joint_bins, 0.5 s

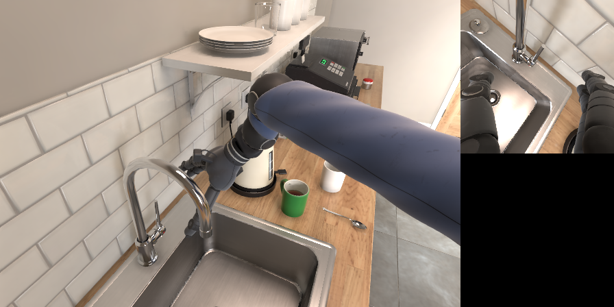R joints 89 -12 92 96 64 -34 -70, 869 -685 173, 56 -27 -78, -17 -96 21, 152, tips 0 -92 176, 15 92 178, -15 91 178. Torso joints 809. Camera 944 -172 659, -28 -77 -57, -94 33 1

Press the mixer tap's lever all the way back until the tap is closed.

131 120 125 165 150 121 94 255 128 128 128 128 128 128 128 128 128 133
